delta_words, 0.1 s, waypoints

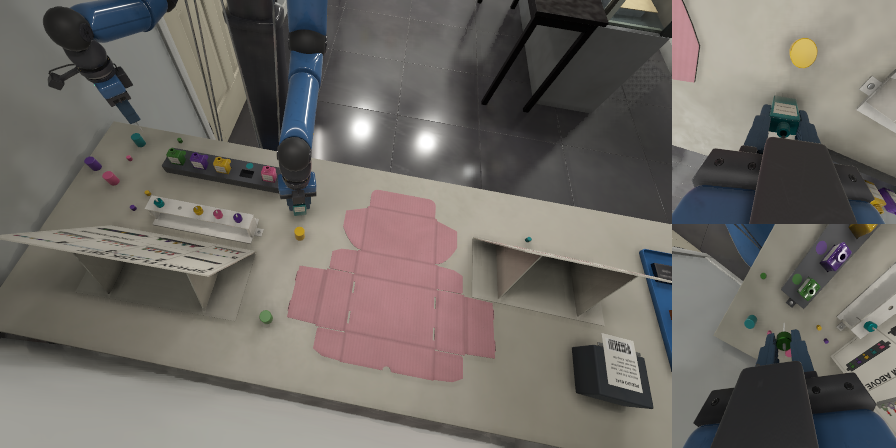R -507 633 617, 0 100 1, 63 1 -78, 21. L -61 778 443, 0 100 0, -99 0 -14, 37. Base. Camera 827, 5 90 44, 100 -6 0

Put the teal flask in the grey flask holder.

R right 1 near 1 tipaway 0 close 9 L up 20 tipaway 0 close 9 B500500500
